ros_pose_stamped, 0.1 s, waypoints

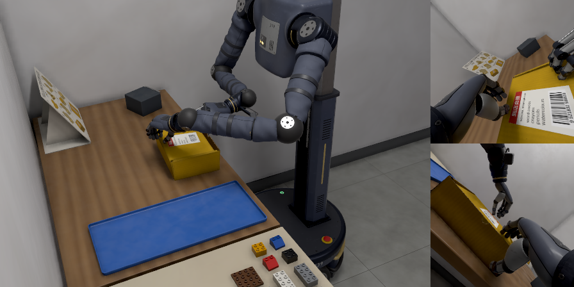R 406 -9 862, 67 -12 -73, 74 19 65, 66, tips 15 3 124, 21 85 126, 4 83 125, -13 91 121, -27 92 108. L 570 42 899, 14 -36 -92, -33 86 -39, 14, tips 15 -33 124, 21 -62 126, 4 -62 126, -12 -63 122, -28 -65 109. Base. Camera 941 1440 1733, -32 -79 -52, -91 41 -5
right_pose: {position: {x: 0.4063, y: -0.0086, z: 0.8623}, orientation: {x: 0.608, y: 0.703, z: 0.188, w: 0.316}}
right_gripper: {position: 0.0660}
right_thumb: {thumb_x: 0.0151, thumb_y: 0.0029, thumb_z: 0.1241}
right_index: {index_x: 0.0212, index_y: 0.0850, index_z: 0.1258}
right_middle: {middle_x: 0.0035, middle_y: 0.0829, middle_z: 0.1247}
right_ring: {ring_x: -0.0129, ring_y: 0.0905, ring_z: 0.1211}
right_little: {little_x: -0.0273, little_y: 0.0918, little_z: 0.1083}
left_pose: {position: {x: 0.5704, y: 0.0417, z: 0.8994}, orientation: {x: -0.179, y: 0.964, z: -0.193, w: 0.038}}
left_gripper: {position: 0.0139}
left_thumb: {thumb_x: 0.0149, thumb_y: -0.0333, thumb_z: 0.1244}
left_index: {index_x: 0.0209, index_y: -0.0622, index_z: 0.1257}
left_middle: {middle_x: 0.0042, middle_y: -0.0621, middle_z: 0.1258}
left_ring: {ring_x: -0.0123, ring_y: -0.0632, ring_z: 0.1218}
left_little: {little_x: -0.0278, little_y: -0.0653, little_z: 0.1093}
base: {forward: 0.0000, left: 0.0000, turn_left: 0.000}

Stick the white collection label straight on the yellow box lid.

right_pose: {position: {x: 0.4062, y: -0.0220, z: 0.8524}, orientation: {x: 0.613, y: 0.705, z: 0.173, w: 0.310}}
right_gripper: {position: 0.0512}
right_thumb: {thumb_x: 0.0151, thumb_y: 0.0038, thumb_z: 0.1249}
right_index: {index_x: 0.0200, index_y: 0.0688, index_z: 0.1248}
right_middle: {middle_x: 0.0031, middle_y: 0.0857, middle_z: 0.1250}
right_little: {little_x: -0.0271, little_y: 0.0921, little_z: 0.1076}
left_pose: {position: {x: 0.5712, y: 0.0434, z: 0.8894}, orientation: {x: -0.179, y: 0.965, z: -0.189, w: 0.034}}
left_gripper: {position: 0.0342}
left_thumb: {thumb_x: 0.0159, thumb_y: -0.0124, thumb_z: 0.1270}
left_index: {index_x: 0.0209, index_y: -0.0624, index_z: 0.1257}
left_middle: {middle_x: 0.0042, middle_y: -0.0623, middle_z: 0.1260}
base: {forward: 0.0001, left: 0.0000, turn_left: -0.001}
